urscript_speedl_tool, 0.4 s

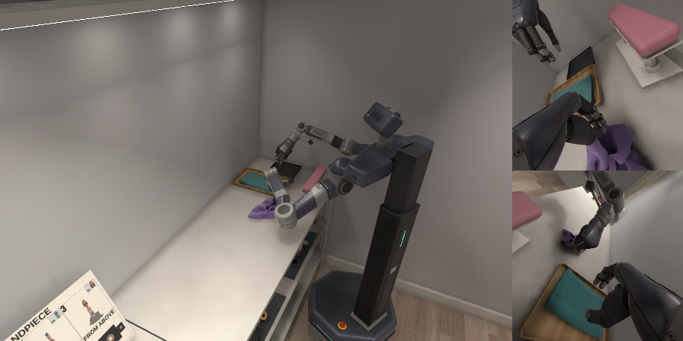R 178 1006 1815, -29 96 6, -56 -11 -82, 46, tips 15 16 125, 24 77 125, 6 77 125, -10 40 67, -21 39 60. L 139 1118 1603, 0 100 -2, -23 -2 -97, 0, tips 15 -39 125, 24 -50 125, 6 -50 126, -10 -42 56, -22 -41 51. Base. Camera 1179, 1 51 86, 100 -2 0

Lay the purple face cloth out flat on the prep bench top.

speedl(in_tool([0.000, 0.000, 0.000, 0.00, 0.00, 0.00]), a=5) # right
rq_move(133) # right
set_thumb([0.000, 0.000, 0.000]) # right
set_index([0.000, 0.000, 0.000]) # right
set_middle([0.000, 0.000, 0.000]) # right
set_ring([0.000, 0.000, 0.000]) # right
set_little([0.000, 0.000, 0.000]) # right
speedl(in_tool([-0.007, 0.028, -0.066, 0.00, 0.00, 0.00]), a=5) # left
rq_move(255) # left
set_thumb([0.000, 0.000, 0.000]) # left
set_index([0.000, 0.000, 0.000]) # left
set_middle([0.000, 0.000, 0.000]) # left
set_ring([0.001, -0.004, -0.001]) # left
set_little([0.000, 0.000, 0.000]) # left
set_base([0.000, 0.000, 0.000])
